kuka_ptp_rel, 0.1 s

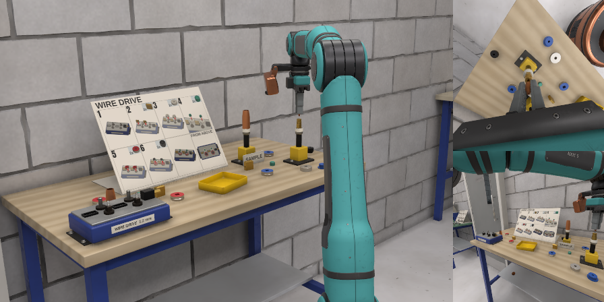R joints 25 12 81 0 87 -93, 715 -298 185, 0 1 -100, -93 36 0, 11. Camera -772 704 517, 87 -42 -26, -44 -90 -3

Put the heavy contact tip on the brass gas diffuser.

PTP_REL {A1 0.01, A2 0.01, A3 0.19, A4 0.00, A5 -0.20, A6 -0.01}
GRIP(0.0)
